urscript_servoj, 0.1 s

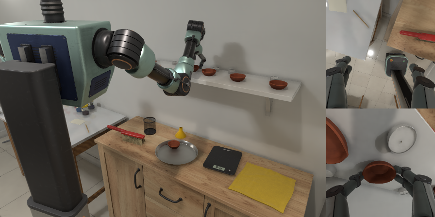R joints 47 15 86 24 -109 -106, 667 -303 486, 41 14 -90, -33 94 0, 64, tips 0 -44 145, 12 35 147, -12 39 146. L joints 15 19 99 20 -114 93, 482 335 273, 0 0 -100, 0 -100 0, 126, tips 0 75 145, 12 -74 147, -12 -74 147. Torso joints 940. Base. Camera -578 -608 834, 84 33 -43, 35 -94 -2
servoj([0.8264, 0.2672, 1.5045, 0.4104, -1.8968, -1.8470]) # right
rq_move(126) # right
set_thumb([0.000, -0.044, 0.145]) # right
set_index([0.012, 0.035, 0.147]) # right
set_middle([-0.012, 0.039, 0.146]) # right
servoj([0.2693, 0.3330, 1.7347, 0.3539, -1.9935, 1.6295]) # left
rq_move(0) # left
set_thumb([0.000, 0.075, 0.145]) # left
set_index([0.012, -0.074, 0.147]) # left
set_middle([-0.012, -0.074, 0.147]) # left
set_torso([0.940])
set_base([0.000, 0.000, 0.0000])

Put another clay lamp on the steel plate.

servoj([0.8327, 0.2676, 1.5115, 0.4121, -1.9092, -1.8432]) # right
rq_move(156) # right
set_thumb([0.000, -0.033, 0.145]) # right
set_index([0.012, 0.025, 0.145]) # right
set_middle([-0.012, 0.030, 0.145]) # right
set_base([0.000, 0.000, 0.0003])
